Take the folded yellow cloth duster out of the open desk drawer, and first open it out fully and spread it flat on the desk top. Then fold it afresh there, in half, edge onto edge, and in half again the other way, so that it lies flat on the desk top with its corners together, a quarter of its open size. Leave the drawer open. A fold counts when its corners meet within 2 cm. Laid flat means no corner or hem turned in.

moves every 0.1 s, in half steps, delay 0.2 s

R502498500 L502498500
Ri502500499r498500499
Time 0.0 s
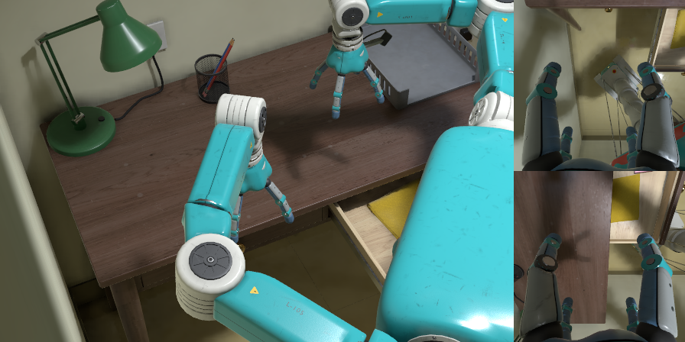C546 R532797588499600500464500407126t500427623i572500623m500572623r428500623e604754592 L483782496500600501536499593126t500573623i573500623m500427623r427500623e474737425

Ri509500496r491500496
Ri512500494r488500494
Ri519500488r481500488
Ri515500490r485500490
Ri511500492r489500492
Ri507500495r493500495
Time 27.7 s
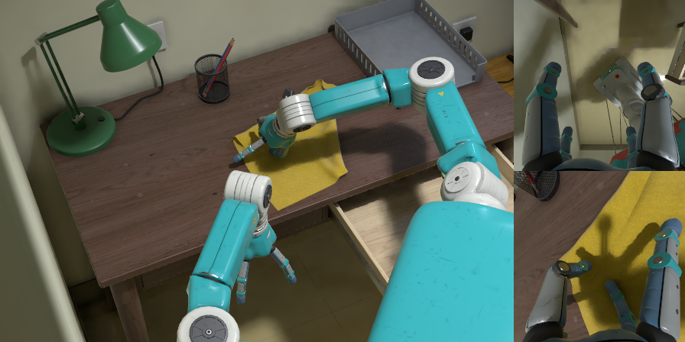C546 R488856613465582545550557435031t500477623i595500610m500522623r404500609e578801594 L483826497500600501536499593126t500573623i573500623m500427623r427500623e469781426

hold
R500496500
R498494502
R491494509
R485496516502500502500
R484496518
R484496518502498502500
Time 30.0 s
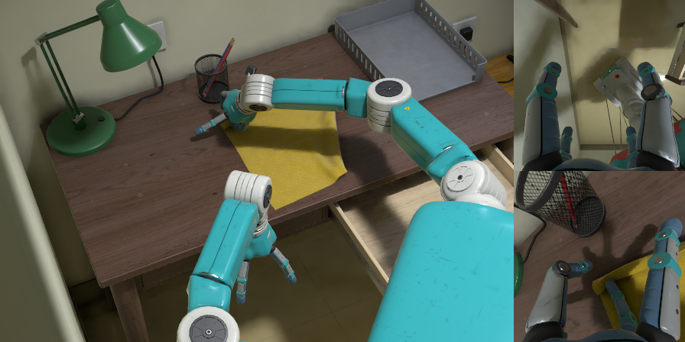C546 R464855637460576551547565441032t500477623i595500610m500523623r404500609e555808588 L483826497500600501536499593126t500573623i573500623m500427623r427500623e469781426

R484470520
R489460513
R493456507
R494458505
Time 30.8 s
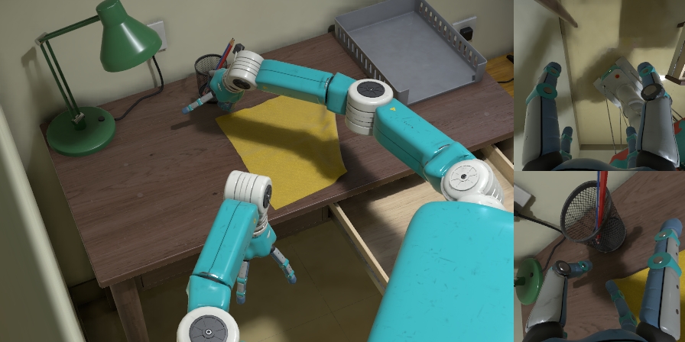C546 R458844643459575552546566441032t500477623i595500610m500523623r404500609e544804582 L483826497500600501536499593126t500573623i573500623m500427623r427500623e469781426

R515498470498494498500
R530498441496486496500
R541498428495484494500
R542498419495482494500
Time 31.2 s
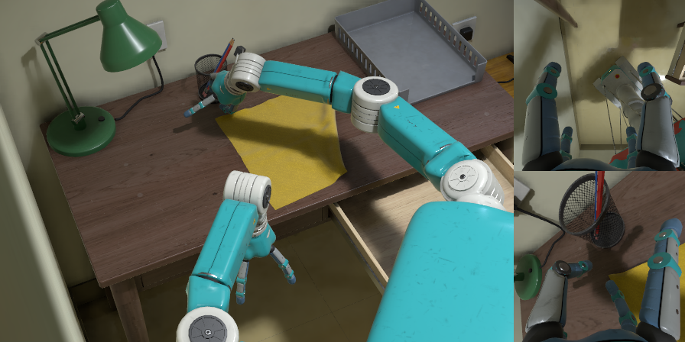C546 R460844639458576549549565442032t500477623i595500610m500523623r404500609e547804584 L483826497500600501536499593126t500573623i573500623m500427623r427500623e469781426

R542500415495480494500
R544500415493480495500
R540504422493482495500
R535510432493484495500
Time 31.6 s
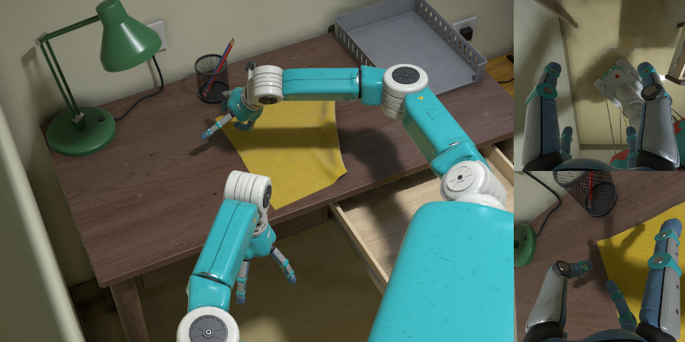C546 R468844622455579541559561448032t500477623i595500610m500523623r404500609e563802591 L483826497500600501536499593126t500573623i573500623m500427623r427500623e469781426

R525520453496490496500
R512530477
R503532494e502506500
R502526498
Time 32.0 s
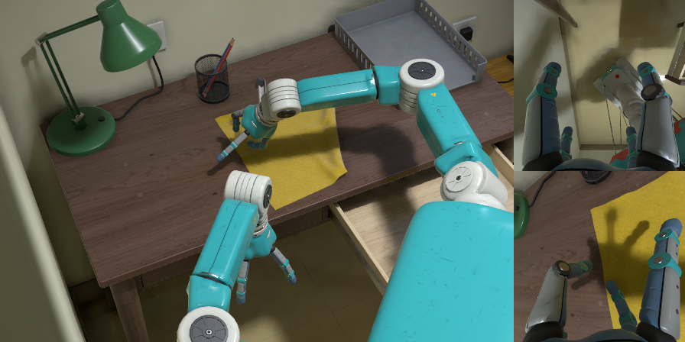C546 R475847610453581535565558451032t500477623i595500610m500523623r404500609e572801593 L483826497500600501536499593126t500573623i573500623m500427623r427500623e469781426

R502514500
hold
hold
hold
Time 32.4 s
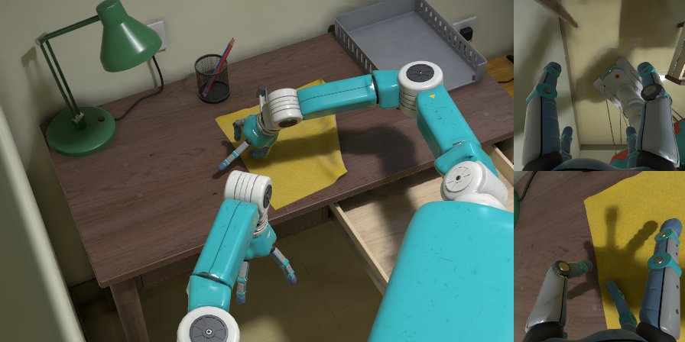C546 R475854609454582534566558451032t500477623i595500610m500523623r404500609e572803593 L483826497500600501536499593126t500573623i573500623m500427623r427500623e469781426

hold
R502500500
R502504500
R502506500
R502506500
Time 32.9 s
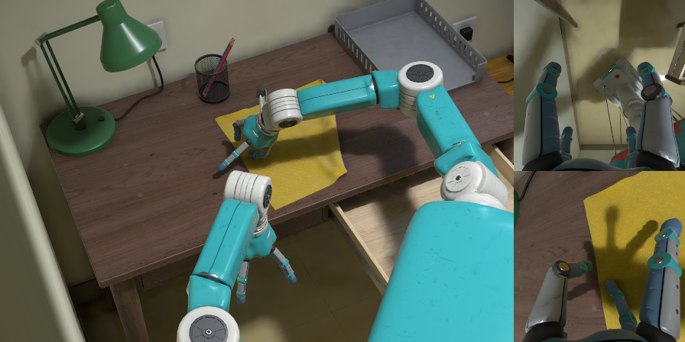C546 R475854609454582534566558451032t500477623i595500610m500523623r404500609e572803593 L483826497500600501536499593126t500573623i573500623m500427623r427500623e469781426

R500504498
R500504498
R502504500
R502496500
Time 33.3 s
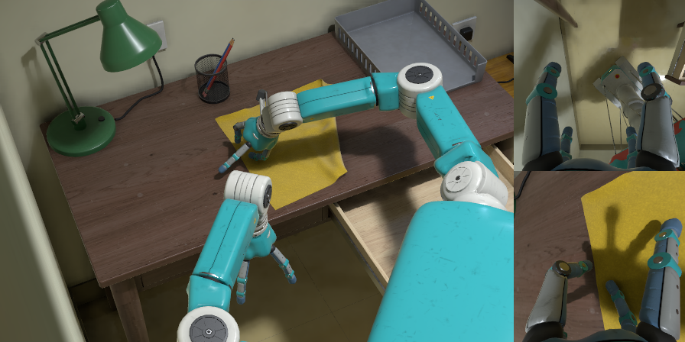C546 R475856609454582534566558451032t500477623i595500610m500523623r404500609e572804593 L483826497500600501536499593126t500573623i573500623m500427623r427500623e469781426

hold
hold
hold
hold
hold
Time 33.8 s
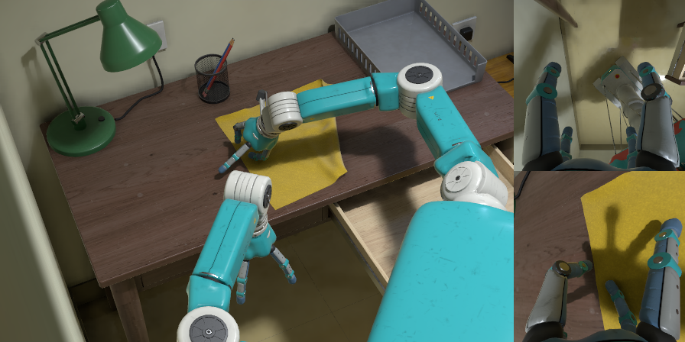C546 R475856609454582534566558451031t500477623i595500610m500522623r404500609e572804593 L483826497500600501536499593126t500573623i573500623m500427623r427500623e469781426

hold
R485498493m500502500
R463500488
R448500485
R446500485
R446500483
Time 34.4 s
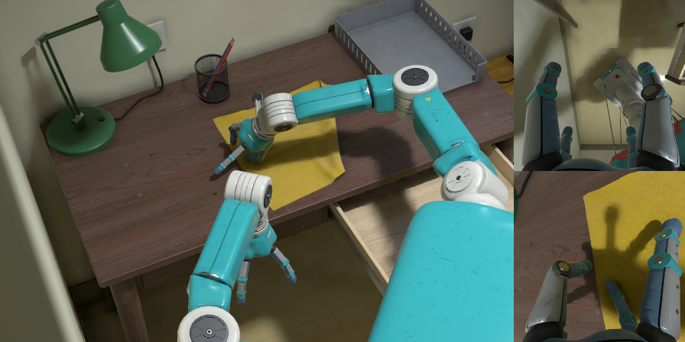C546 R471856608453582534566558451031t500477623i595500610m500522623r404500609e568805592 L483826497500600501536499593126t500573623i573500623m500427623r427500623e469781426

R446500483
R446500485
R446498485m500503502
R446498483m500504502
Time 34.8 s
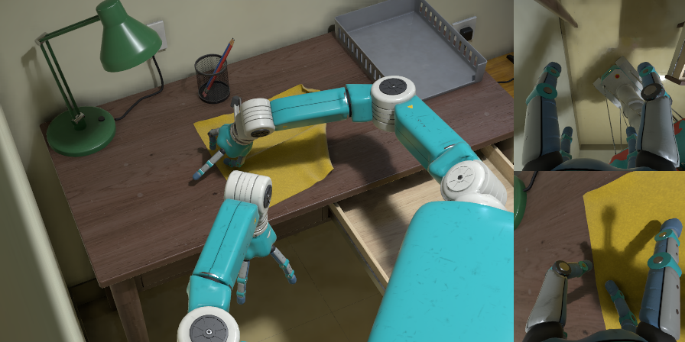C546 R459856604454582534566557451030t500477623i595500610m500521622r404500609e556808588 L483826497500600501536499593126t500573623i573500623m500427623r427500623e469781426

R446498483
R446500485
R446500485m500505502
R446498483
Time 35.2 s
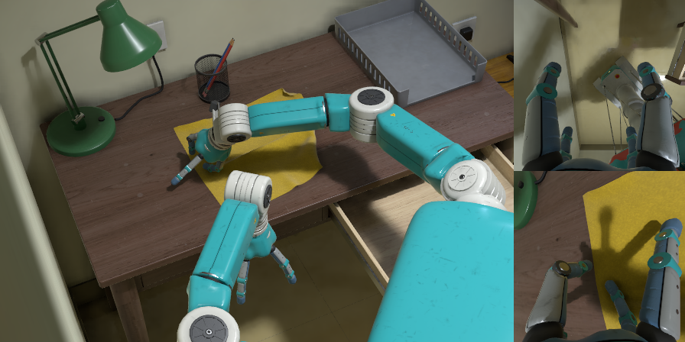C546 R447856601454582534566557451030t500477623i595500610m500521623r404500609e544810582 L483826497500600501536499593126t500573623i573500623m500427623r427500623e469781426

R446498483
R463500490
R485500495
Rm500505502
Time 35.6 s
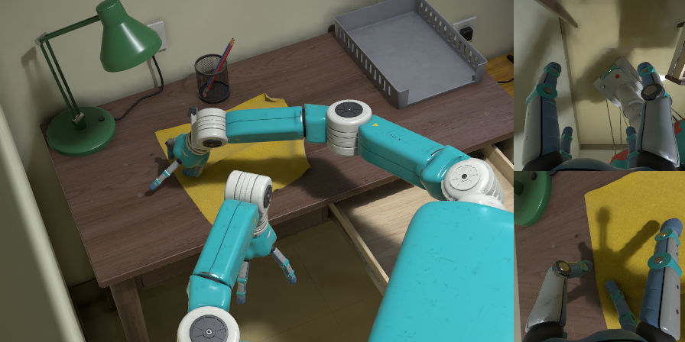C546 R435856597454582534566557451031t500477623i595500610m500522623r404500609e532809572 L483826497500600501536499593126t500573623i573500623m500427623r427500623e469781426

hold
hold
Rm500506501
R502500502500500500500
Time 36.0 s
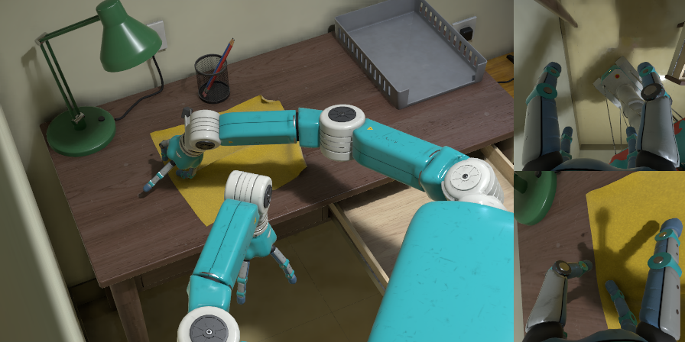C546 R433856597454582534566558451031t500477623i595500610m500522623r404500609e529809570 L483826497500600501536499593126t500573623i573500623m500427623r427500623e469781426

R496500498502498502500
R485498489505494508500
R474498481507490511500
R470500477507490513500m500505502
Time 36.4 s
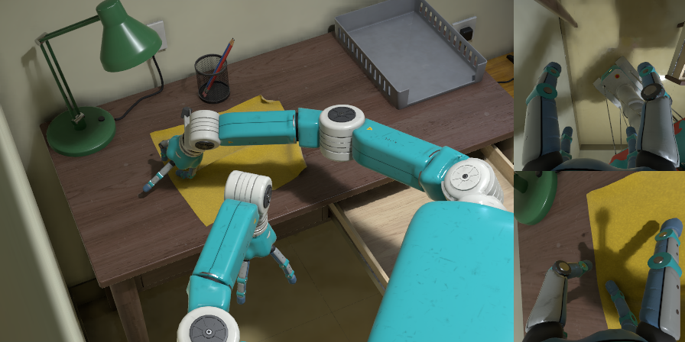C546 R432856596453581534566558452031t500477623i595500610m500522623r404500609e529809569 L483826497500600501536499593126t500573623i573500623m500427623r427500623e469781426

R468498477509490513500
R470498477509490513500
R474500481507490511500
R487500489
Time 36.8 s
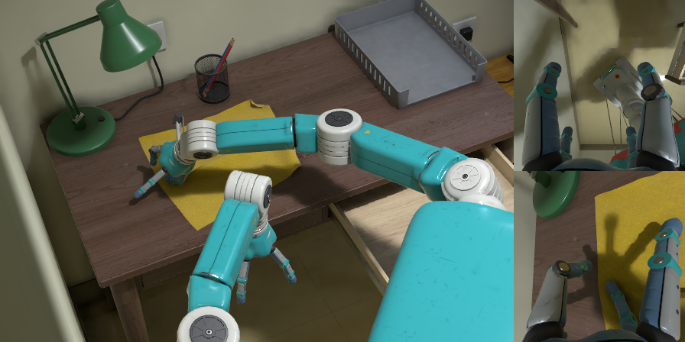C546 R425855592444575535564566461032t500477623i595500610m500523623r404500609e528811567 L483826497500600501536499593126t500573623i573500623m500427623r427500623e469781426

hold
R500502500500500502500
hold
Rm500504501
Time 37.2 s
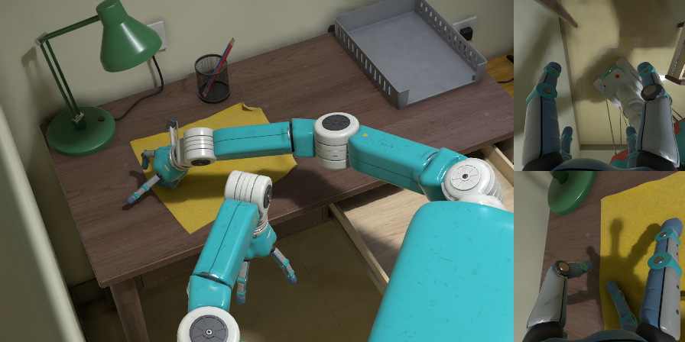C546 R422855589439571535562570466032t500477623i595500610m500523623r404500609e527811566 L483826497500600501536499593126t500573623i573500623m500427623r427500623e469781426

R500502500
R489500495500496504500
R477500490503492508500m500504501
R471500489503492508500
R469498489503492508500
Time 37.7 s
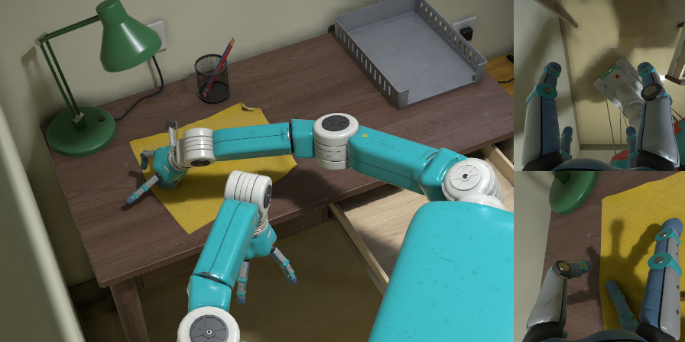C546 R421855589438570534562571467032t500477623i595500610m500523623r404500609e526812565 L483826497500600501536499593126t500573623i573500623m500427623r427500623e469781426

R469498487503490510500m500503501
R473498489503492508500
R483500494503496506500
hold
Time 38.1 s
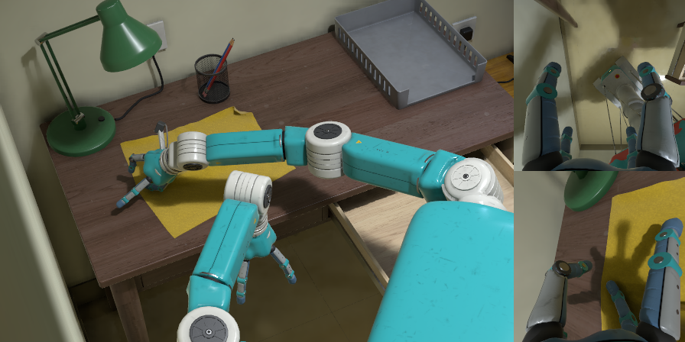C546 R414854586432566531560575472032t500477623i595500610m500523623r404500609e522812559 L483826497500600501536499593126t500573623i573500623m500427623r427500623e469781426

hold
R502500502
R504498502t500496500m500507501
R510482503t500491500m500513500
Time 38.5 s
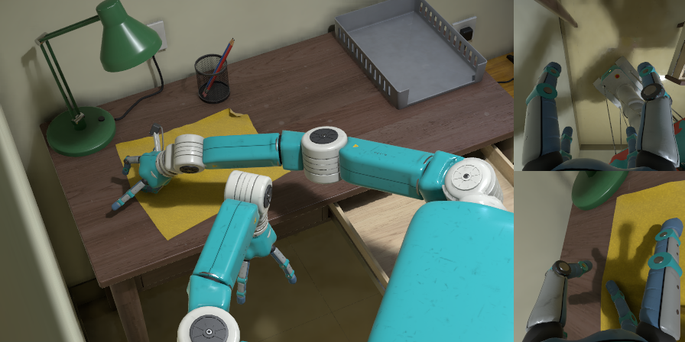C546 R411854585430564531559577474032t500477623i595500610m500523624r404500609e520812557 L483826497500600501536499593126t500573623i573500623m500427623r427500623e469781426

R521462506m500515500
R537446510m500510499
R552446515498502498500m500501499
R548464515491508491500m500496500
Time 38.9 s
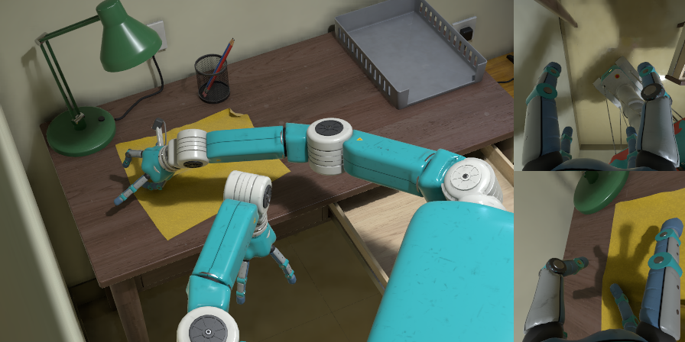C546 R414849586430564531559577474051t500469623i595500610m500535624r404500609e523811562 L483826497500600501536499593126t500573623i573500623m500427623r427500623e469781426

R538484514484516485500m500496500
R540492516480520482500
R553496523480522480500
R561496526480522480500
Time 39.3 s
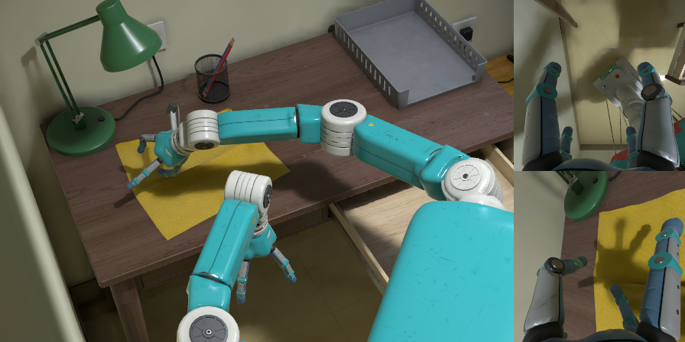C546 R423844589436570531561571466051t500469623i595500610m500533623r404500609e530807571 L483826497500600501536499593126t500573623i573500623m500427623r427500623e469781426

R561496526480520480500
R561496526480520480500
R561496526480522480500
R559496526482522480500
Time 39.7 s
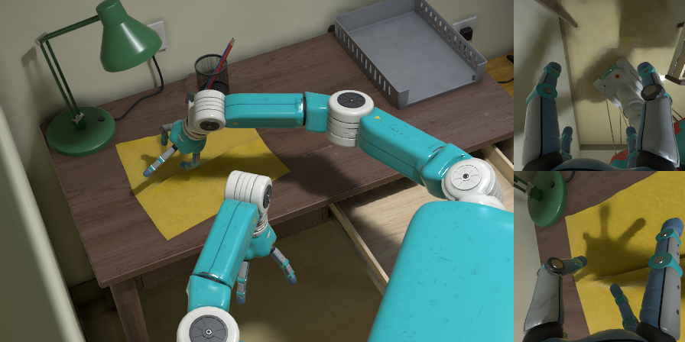C546 R437844595454584528564553444050t500468623i595500609m500532623r404500609e533804574 L483826497500600501536499593126t500573623i573500623m500427623r427500623e469781426

R559496526482520480500
R561496526480520480500
R561498528480522480500
R561498528480522482500
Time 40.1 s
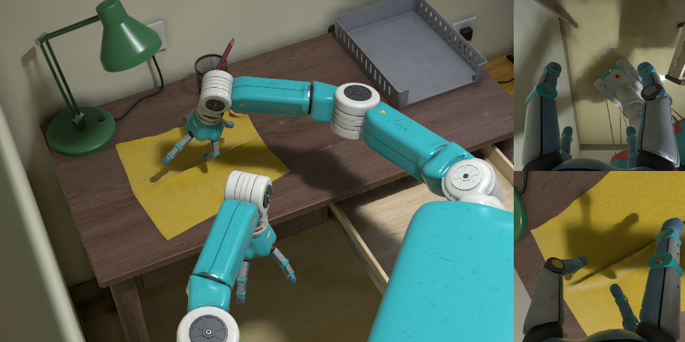C546 R450844601472594521560534427050t500468623i595500609m500532623r404500609e536801577 L483826497500600501536499593126t500573623i573500623m500427623r427500623e469781426

R559498526480522482500
R557498526480520480500
R553498523482520480500
R548504521484518483500
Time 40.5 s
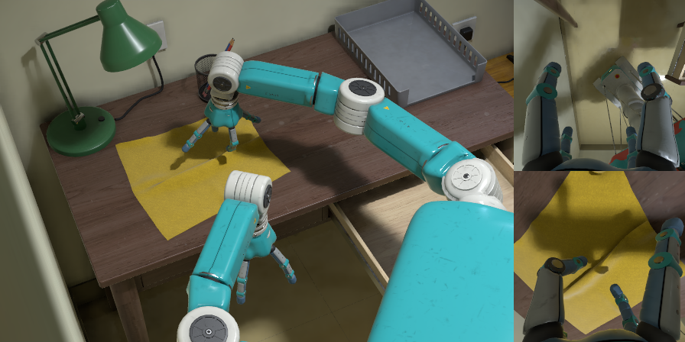C546 R464845607488599509550514414050t500468623i595500609m500532623r404500609e538800579 L483826497500600501536499593126t500573623i573500623m500427623r427500623e469781426

R544510522489512487500
R541522524493506493500
R537532524
R530532521
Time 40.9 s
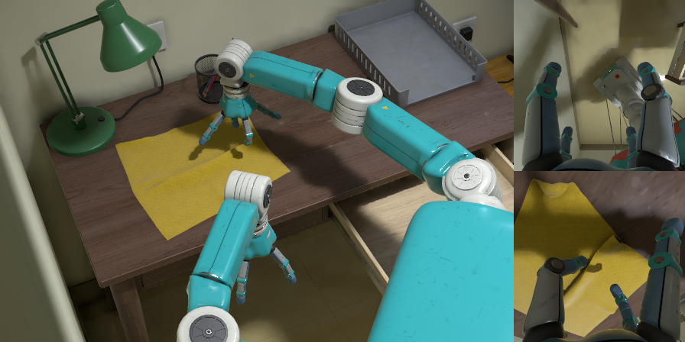C546 R474847612500600499541499409050t500468623i595500609m500532623r404500609e537799578 L483826497500600501536499593126t500573623i573500623m500427623r427500623e469781426

R522524516
R511512507
hold
hold
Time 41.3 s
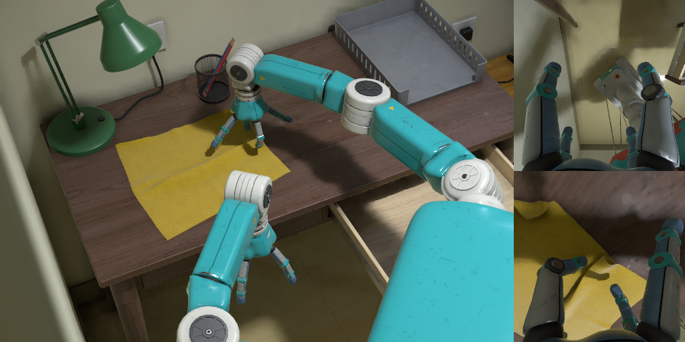C546 R480853616501600498540498409050t500468623i595500609m500532623r404500609e542802581 L483826497500600501536499593126t500573623i573500623m500427623r427500623e469781426

hold
R502498500
R502502500
R502506500
R500506498
R502506498
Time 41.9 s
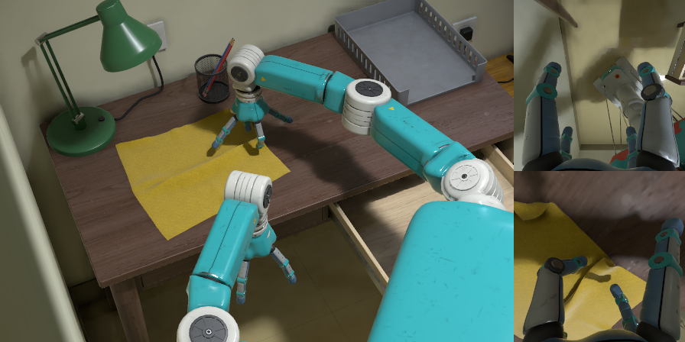C546 R480854616501600498540498409050t500468623i595500609m500532623r404500609e542803581 L483826497500600501536499593126t500573623i573500623m500427623r427500623e469781426

R502506500
R502506502
R502506500
R502506500
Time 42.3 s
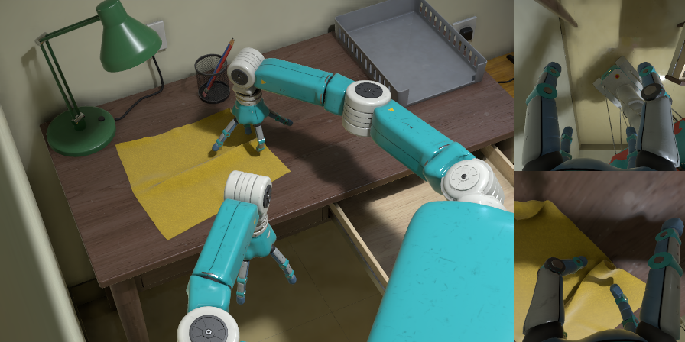C546 R480856616501600498540498409050t500468623i595500609m500532623r404500609e542804581 L483826497500600501536499593126t500573623i573500623m500427623r427500623e469781426

R502504500
R502506498
R502506500
R502506500
